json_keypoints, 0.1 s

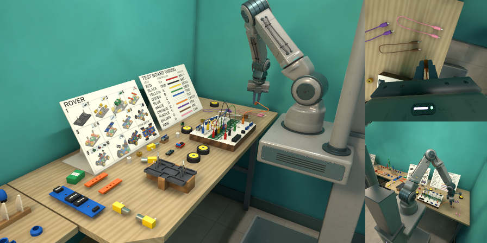R 358 -341 117, 7 -20 -98, -95 -32 -1, 10. Base. Camera -73 1168 609, 47 -80 -38, -85 -52 2
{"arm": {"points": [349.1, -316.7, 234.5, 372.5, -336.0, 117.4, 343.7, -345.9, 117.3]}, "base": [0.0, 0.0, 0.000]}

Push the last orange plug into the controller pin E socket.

{"arm": {"points": [369.1, -320.2, 250.5, 379.6, -320.9, 130.5, 360.2, -327.3, 130.6]}}
